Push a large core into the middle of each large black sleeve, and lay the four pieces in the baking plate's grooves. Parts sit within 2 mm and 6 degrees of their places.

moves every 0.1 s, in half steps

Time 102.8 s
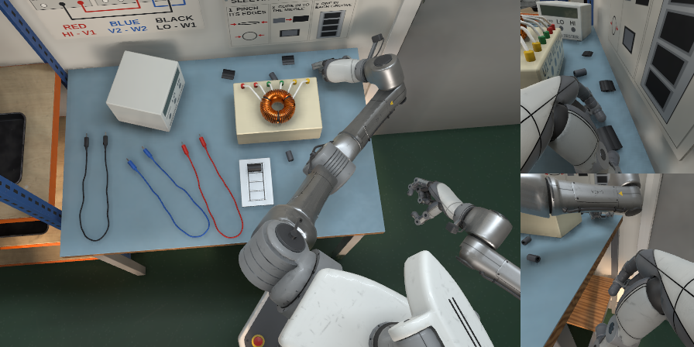C573 R595838332442582496493500600027t515521622i517581623m507547580r489543571e678788237 L546844446489579560598500518028t515480623i517419624m507453580r489457571e535798344

hold
L497504497t500501500
hold
L497502497500498500500t500499500i500502500
L498500496t501496500i501505500
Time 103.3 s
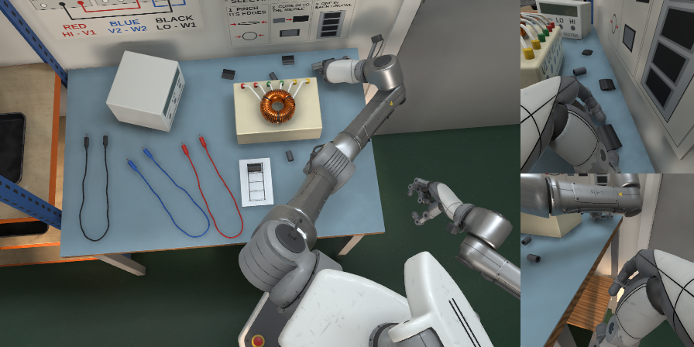C573 R595838332442582496493500600027t515521622i517581623m507547580r489543571e678788237 L546845446489579561598500518028t515480622i517419624m507453580r489457571e535798345

L498498496
Lt501496500i501505500
L497496497t501496500i500504500
hold
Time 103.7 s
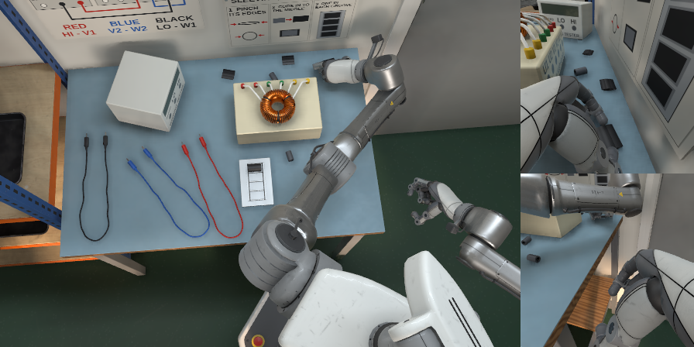C573 R595838332442582496493500600027t515521622i517581623m507547580r489543571e678788237 L546845446488579561598500519021t515476622i518425624m507453580r489457571e535798344

Lt501496500i500502500
Lt500499500i500503499
L501494497500502500500i500501500
L503476488500506500500t500499500i500501500
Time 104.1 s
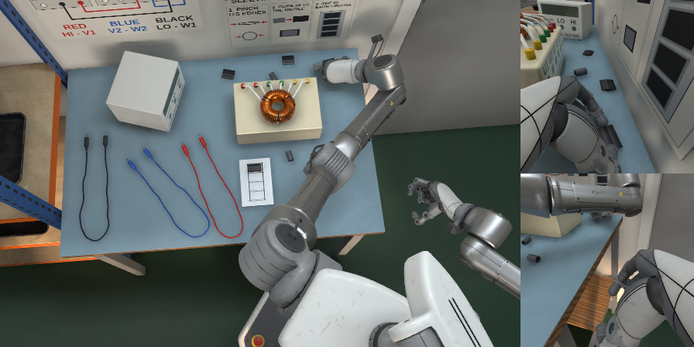C573 R595838332442582496493500600027t515521622i517581623m507547580r489543571e678788237 L546845446489579561598500518017t516473622i518427623m507453580r489457571e535799344

L509460475500510500500t500496500i500504499m500500498r500500498
L520466450500520500500t500493499i501507498m500500496r500500497e468548461
L532482428500528500500t500494499i501506498r500500497
L536494415500534500500t500495499i501505499m500500497r500500497
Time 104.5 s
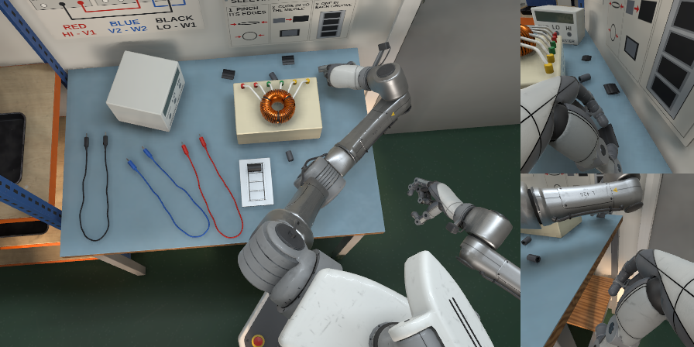C573 R595838332442582496493500600027t515521622i517581623m507547580r489543571e678788237 L549839439495579561600500508015t516472622i518428623m507453577r489457569e529809336

L537498417500534500500t500497499i500503499m500500497r500500497
L534508425500530500500m500500497r500499497
L530518437500526500500t500498499i500502499
L517528463500516500500t500499500m500500501r500499500
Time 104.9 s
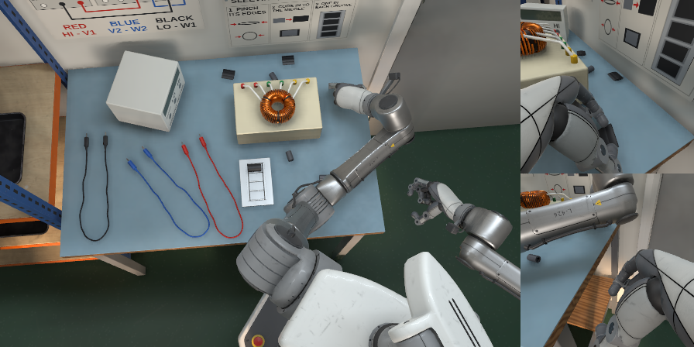C573 R595838332442582496493500600027t515521622i517581623m507547580r489543571e678788237 L557839422509579561599500485015t516472622i518428624m507453574r489456565e523819322

L506532484i500501500r500500502
L500522496500502500500m500500503r500500503
hold
Lt500499500m500500502r500500502
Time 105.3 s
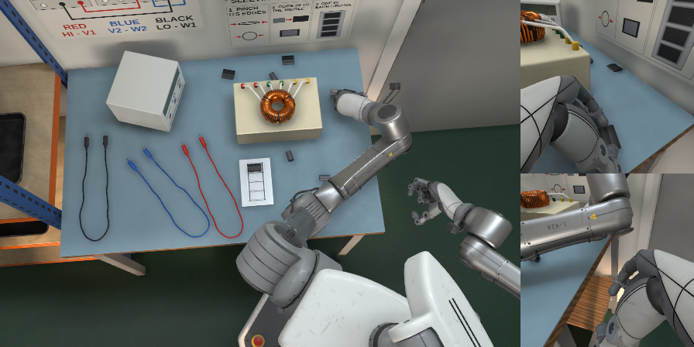C573 R595838332442582496493500600027t515521622i517581623m507547580r489543571e678788237 L559845419512579560598500480016t516472622i518428624m507453576r489456568e522821320

Lm500500502
Li500501500m500500501
Lt500499500m500500499
Lt500501500i500499500r500500499
